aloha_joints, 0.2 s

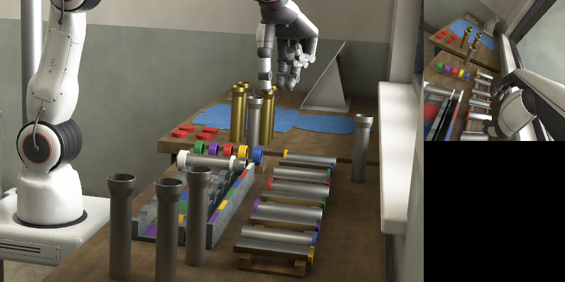R joints 3 4 82 4 100 -105, 555 107 270, 0 -1 -100, 34 94 -1, 66, tips 21 23 176, 33 110 178, 9 110 178, -14 57 94, -30 55 84. Torso joints 380. Camera 750 -1450 495, -20 95 -23, 97 22 5
[0.050, 0.067, 1.429, 0.070, 1.749, -1.832, 0.48, 0.021, 0.023, 0.176, 0.033, 0.110, 0.178, 0.009, 0.110, 0.178, -0.014, 0.057, 0.094, -0.030, 0.055, 0.084, 0.380]

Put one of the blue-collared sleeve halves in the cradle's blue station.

[0.034, 0.099, 1.404, 0.068, 1.792, -1.894, 0.48, 0.022, 0.023, 0.176, 0.033, 0.110, 0.178, 0.009, 0.110, 0.177, -0.014, 0.057, 0.094, -0.029, 0.055, 0.084, 0.380]
